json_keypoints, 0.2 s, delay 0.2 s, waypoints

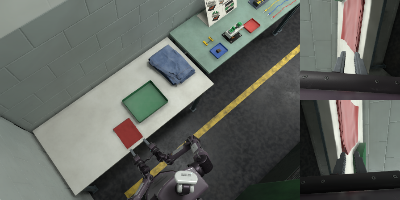R 520 -78 36, 96 8 -25, 25 1 97, 20. L 516 68 38, 97 -5 -25, -25 1 -97, 20. Base. Camera 145 190 2206, 28 -23 -93, -62 -78 1
{"right": {"points": [404.0, -87.5, 66.1, 514.6, -77.9, 16.4, 524.7, -77.4, 54.7]}, "left": {"points": [400.1, 73.9, 68.2, 511.0, 67.7, 18.5, 521.1, 67.5, 57.2]}, "base": [0.0, 0.0, 0.000]}

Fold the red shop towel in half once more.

{"right": {"points": [469.1, -85.3, 109.3, 562.2, -75.3, 31.7, 582.2, -74.5, 66.0]}, "left": {"points": [467.8, 70.0, 110.2, 561.2, 62.9, 32.6, 581.3, 62.6, 67.1]}, "base": [-0.3, -0.2, 0.001]}
